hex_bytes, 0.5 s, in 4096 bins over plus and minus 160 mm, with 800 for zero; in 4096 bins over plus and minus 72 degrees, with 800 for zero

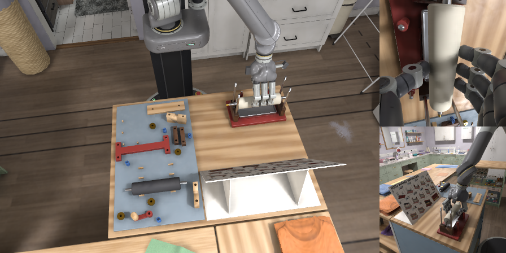R 248 943 747, 3 97 -26, 13 -26 -96, 39, tips 0 -32 175, 30 31 178, 0 31 178, -30 31 178. Base. Camera 1055, -3 84 54, 100 4 0

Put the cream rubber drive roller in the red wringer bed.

8137D9852800800800D60800800800800800800800800800800800800800800800
